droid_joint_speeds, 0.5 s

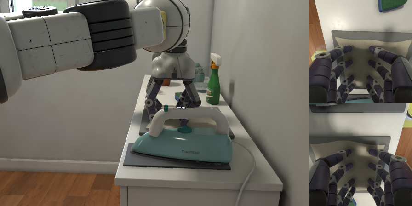R joints 98 -1 -96 44 -80 91 75, 887 -3 838, 0 0 -100, -87 50 0, 57, tips 29 -42 235, 29 41 234, -29 42 234, -29 -41 234. L joints 97 0 -97 28 -80 93 -2, 960 128 838, 0 0 -100, 87 -50 0, 57, tips 29 42 234, 29 -41 235, -29 -41 235, -29 42 235. Torso joints 473. Camera 331 -857 1201, 47 83 -29, 87 -49 2

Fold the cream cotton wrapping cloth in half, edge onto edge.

[0.01, 0.04, 0.01, 0.14, 0.00, -0.01, 0.10, 0.71, 0.000, 0.000, 0.000, 0.000, 0.002, 0.002, 0.000, 0.000, 0.000, 0.000, -0.003, 0.001, 0.02, 0.16, 0.00, 0.32, 0.00, -0.02, 0.15, 0.71, 0.000, 0.000, 0.000, 0.000, 0.000, 0.000, 0.000, -0.002, -0.001, 0.000, 0.000, 0.000, 0.000]
